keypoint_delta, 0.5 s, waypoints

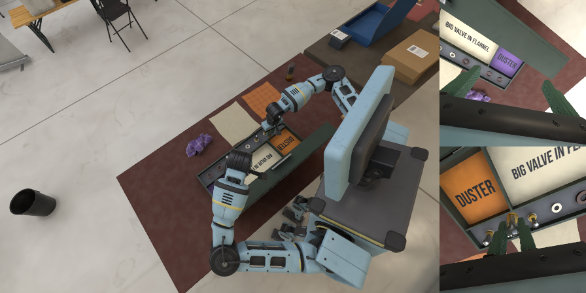R 201 1077 623, 1 100 0, -89 1 -45, 20. L 10 835 261, 0 100 0, -54 0 -84, 110. Base. Camera 2036, -8 89 45, 100 9 0

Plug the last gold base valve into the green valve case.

R397523473491500504505499499 L500500500 B500500500
